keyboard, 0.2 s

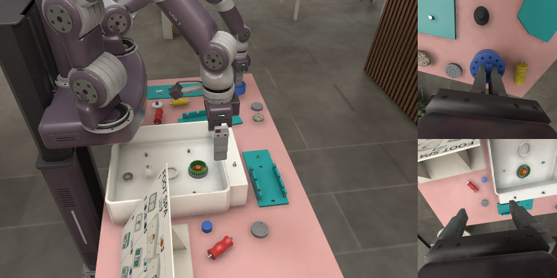R 20 523 597, 1 100 0, -13 0 99, 94. L 126 776 1270, 0 100 0, -29 0 96, 13. Base. Camera 1637, 0 66 75, 100 0 0

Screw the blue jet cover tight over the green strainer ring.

L> a6 r28 s12 q4 x13
